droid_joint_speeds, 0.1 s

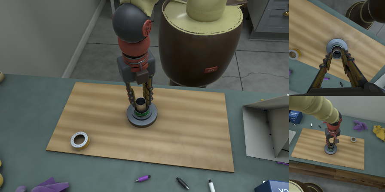R joints 45 11 30 100 0 38 -55, 398 -361 106, 0 0 -100, -18 98 0, 33. Torso joints 255. Camera 783 -405 633, -60 9 -80, 21 98 -5

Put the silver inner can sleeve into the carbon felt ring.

[0.00, 0.03, 0.02, -0.01, 0.00, -0.04, 0.00, 0.82, 0.000]
